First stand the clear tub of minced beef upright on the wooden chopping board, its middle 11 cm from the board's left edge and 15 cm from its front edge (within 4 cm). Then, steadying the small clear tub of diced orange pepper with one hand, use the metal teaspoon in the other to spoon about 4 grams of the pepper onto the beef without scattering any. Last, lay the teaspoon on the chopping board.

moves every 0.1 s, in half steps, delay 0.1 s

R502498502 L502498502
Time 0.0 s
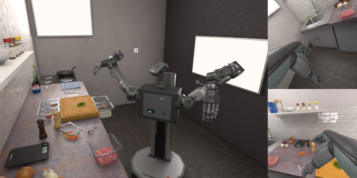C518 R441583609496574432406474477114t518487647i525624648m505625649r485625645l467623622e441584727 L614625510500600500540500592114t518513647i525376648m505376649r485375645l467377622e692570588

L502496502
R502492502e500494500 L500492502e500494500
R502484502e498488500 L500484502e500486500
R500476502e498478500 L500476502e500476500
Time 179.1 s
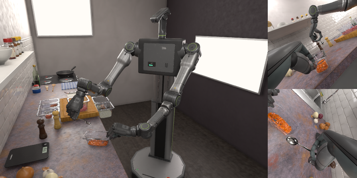C518 R402640525466592518484514402000t521544628i523562629m508553578r488550569l475548563e444619613 L461660501430571512571571496000t519455648i520435649m507447574r488449567l474450560e569614549

R553470443512504538500
R553476445510502538500
R551484447508502538500
R550492451507500535500
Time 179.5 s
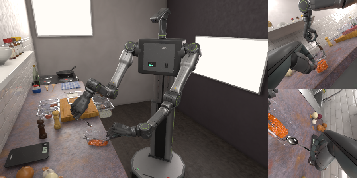C518 R409635516448582525479516404000t521544628i523562629m508553578r488550569l475548563e459620601 L461660501430571512571571496000t519455648i520435649m507447574r488449567l474450560e569614549

R547496457505500533500
R542496464502498527500
R530496476501498518500
hold
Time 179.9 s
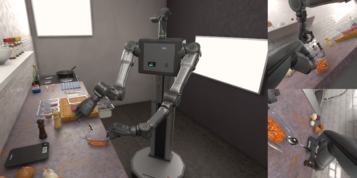C518 R415634509435571527476514404000t521544628i523562629m508553578r488550569l475548563e472621596 L461660501430571512571571496000t519455648i520435649m507447574r488449567l474450560e569614549

hold
R502498500500500502500
Lt501491497
hold
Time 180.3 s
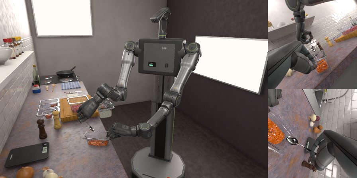C518 R416634508433569527476514404000t521544628i523562629m508553578r488550569l475548563e473621596 L461660501430571512571571496000t519455648i520435649m507447574r488449567l474450560e569614549

hold
R502514502500500502500
R502532502501500504500
R499550504501498508500
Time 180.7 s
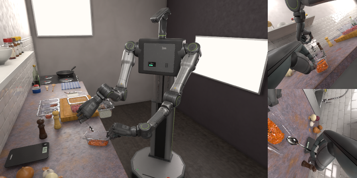C518 R416637508432569527475514404000t521544628i523562629m508553578r488550569l475548563e474621596 L461660501430571512571571496000t519455648i520435649m507447574r488449567l474450560e569614549

R500558502500498510500
R500560502500498510500
R502562502501498508500
R506552503501498504500
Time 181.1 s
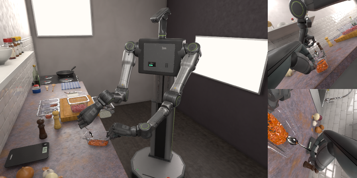C518 R415647508429565527475513404000t521544628i523562629m508553578r488550569l475548563e477624599 L461660501430571512571571496000t519455648i520435649m507447574r488449567l474450560e569614549

R510542502500498498500
R514534502499500494500
R514530500498500490500
R516528500498500484500
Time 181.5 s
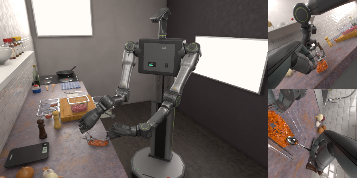C518 R417653508430566527476514404000t521544628i523562629m508553578r488550569l475548563e478625600 L461660501430571512571571496000t519455648i520435649m507447574r488449567l474450560e569614549

R518526501498500475500
R520522501497500469500
R522520499495500467500
R526516500496500473500
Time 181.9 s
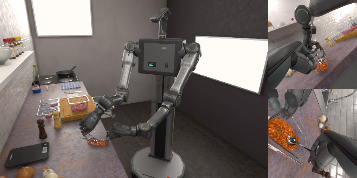C518 R420658508441576526478516404000t521544628i523562629m508553578r488550569l475548563e475625600 L461660501430571512571571496000t519455648i520435649m507447574r488449567l474450560e569614549

R533510499499500482500
R535506499500500488500
R537502498
R533500499499500496500
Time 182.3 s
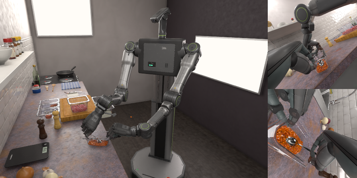C518 R425660507448582525480517404000t521544628i522562629m508553578r488550569l475548563e476625600 L461660501430571512571571496000t519455648i520435649m507447574r488449567l474450560e569614549

R531498499
R528498500
R526498500
R520496501
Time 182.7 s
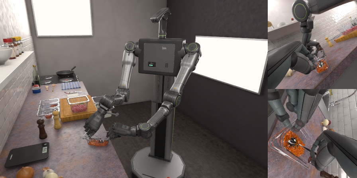C518 R430660507449582525480517403000t521544628i522562629m508553578r488550569l475548563e479625600 L461660501430571512571571496000t519455648i520435649m507447574r488449567l474450560e569614549

R512496500
R504496501501500496500
R496498501500500490500
R490496502499500482500
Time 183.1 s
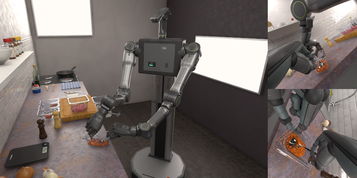C518 R431660507450583525480517403000t521544628i522562629m508553578r488550569l475548563e479625599 L461660501430571512571571496000t519455648i520435649m507447574r488449567l474450560e569614549

R483496503498500475500
R483496503496500471500
R485496504497500467500
R485496504495500465500
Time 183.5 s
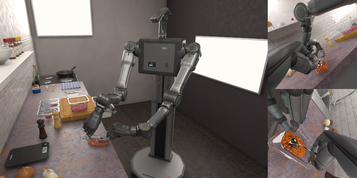C518 R429660507465591524483519403000t521544628i522562629m508553578r488550569l475548563e471623600 L461660501430571512571571496000t519455648i520435649m507447574r488449567l474450560e569614549

R485496504496500463500
R483498503496500461500
R483498503496500461500
R481496503496500459500 Lt502492498
